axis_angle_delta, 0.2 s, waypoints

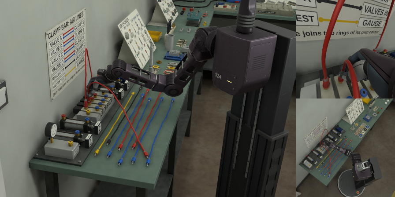R 426 -536 108, 51 0 -86, 0 -100 1, 0, tips 15 33 104, 18 48 105, 5 36 59, -9 34 53, -18 33 48. Base. Camera 1131 990 924, -50 -74 -45, -84 55 3

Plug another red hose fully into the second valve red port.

position: -0.1 -0.1 -1.2; rotation: 0.87 -0.33 0.36 0.2; thumb: 0.3 3.4 -1.9; index: 0.3 -3.1 -2.0; middle: 0.0 0.0 -0.2; ring: 0.0 0.0 -0.2; little: 0.1 0.0 -0.1
base: 0.0 0.0 0.0
